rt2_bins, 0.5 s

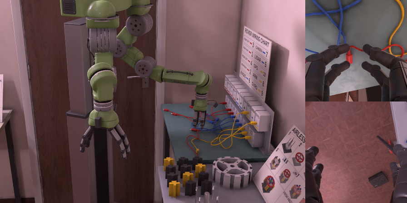R 297 -618 297, 0 0 -100, 100 7 0, 126, tips 18 -74 147, 18 74 147, -18 74 147, -18 -74 147. L 417 212 54, -1 0 -100, 10 -100 0, 21, tips 18 19 147, 18 -19 146, -18 -19 146, -18 19 146. Base. Camera 847 -1629 918, -33 87 -37, 93 36 1

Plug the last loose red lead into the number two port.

0 128 128 128 128 128 128 0 128 128 128 128 128 128 128 128 128 128 128 128 125 139 110 128 128 128 212 128 128 128 128 128 128 128 128 128 128 128 128 128 128 128
